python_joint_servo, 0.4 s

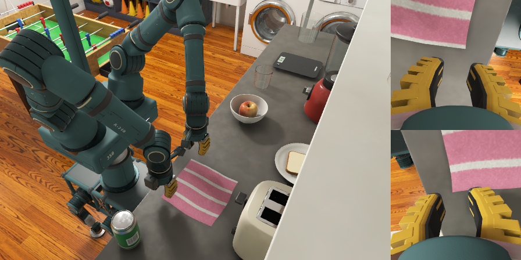R joints -3 27 0 122 -34 38 -57, 460 -172 50, -1 0 -100, 100 -2 -1, 32. L joints -9 38 17 113 -41 47 -35, 471 15 65, 0 1 -100, -100 3 0, 32. Torso joints 105. Camera 794 -549 800, -35 61 -71, 87 50 0
right.servo_j([-0.049, 0.466, 0.009, 2.132, -0.591, 0.664, -0.998])
right.gripper.move(0.032)
left.servo_j([-0.165, 0.656, 0.300, 1.979, -0.719, 0.828, -0.605])
left.gripper.move(0.032)
torso.move(0.105)

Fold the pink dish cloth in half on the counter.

right.servo_j([-0.056, 0.507, -0.009, 2.138, -0.619, 0.617, -0.969])
right.gripper.move(0.030)
left.servo_j([-0.215, 0.736, 0.267, 1.978, -0.766, 0.763, -0.524])
left.gripper.move(0.030)
